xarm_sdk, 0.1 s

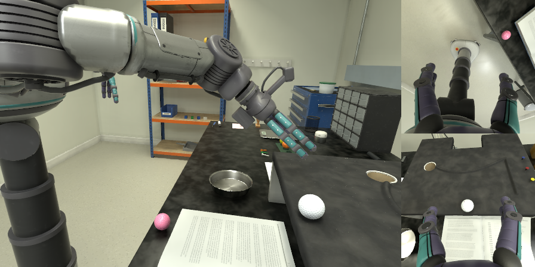R 387 -502 320, 58 -50 -64, -65 -76 0, 83, tips 0 -50 96, 8 49 97, -8 49 97. L 224 -31 334, 0 0 -100, 0 -100 0, 83, tips 0 50 96, 8 -49 97, -8 -49 97. Camera 65 -697 433, 55 78 -30, 82 -57 2
right.set_servo_cartesian([386.7, -502.1, 319.9, -179.9, -50.1, -41.0])
right.set_gripper_position(850)
right.move_thumb(0.0, -49.9, 96.1)
right.move_index(7.6, 49.0, 96.9)
right.move_middle(-7.6, 49.0, 96.9)
left.set_servo_cartesian([224.0, -31.1, 333.6, -179.9, 0.0, 0.1])
left.set_gripper_position(850)
left.move_thumb(0.0, 50.0, 96.0)
left.move_index(7.6, -49.3, 96.7)
left.move_middle(-7.6, -49.3, 96.7)

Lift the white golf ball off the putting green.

right.set_servo_cartesian([386.9, -502.3, 299.1, -179.9, -50.1, -41.0])
left.set_servo_cartesian([223.7, -30.9, 312.7, -180.0, 0.0, 0.1])
